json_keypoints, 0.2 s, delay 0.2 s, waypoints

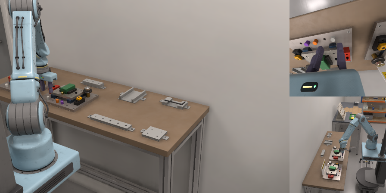R 434 313 71, 0 0 -100, 0 100 0, 38. Base. Camera -611 -850 743, 78 45 -43, 50 -87 0
{"arm": {"points": [434.5, 312.7, 191.1, 434.3, 283.7, 71.1, 434.4, 341.4, 71.1]}, "base": [0.0, 0.0, 0.000]}

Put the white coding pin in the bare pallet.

{"arm": {"points": [427.1, 323.6, 219.2, 426.8, 286.0, 99.3, 426.8, 360.8, 99.2]}, "base": [0.0, 0.7, 0.000]}
